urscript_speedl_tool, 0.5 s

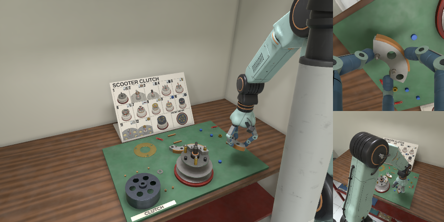R 303 531 727, 0 100 0, -86 0 51, 50, tips 0 -31 146, 30 17 146, -28 15 146. Base. Camera 654, 1 48 88, 100 -1 0

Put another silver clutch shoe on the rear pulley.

speedl(in_tool([0.168, 0.142, -0.099, 0.01, 0.00, 0.45]), a=5)
rq_move(193)
set_thumb([0.000, 0.000, 0.000])
set_index([0.000, 0.000, 0.000])
set_middle([0.000, 0.003, 0.001])
set_base([0.000, 0.000, 0.000])
